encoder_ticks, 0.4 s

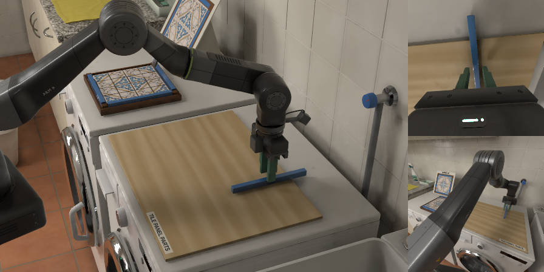R joints 27 67 41 0 71 -12, 661 -375 44, 0 0 -100, -26 -97 0, 30. Torso joints 490. Base. Camera -176 -1273 928, 49 69 -54, 81 -59 -1
2351,2815,2517,2049,2859,1916,30,490,0,0,2048

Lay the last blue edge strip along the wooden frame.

2351,2824,2518,2049,2849,1917,0,490,0,0,2048
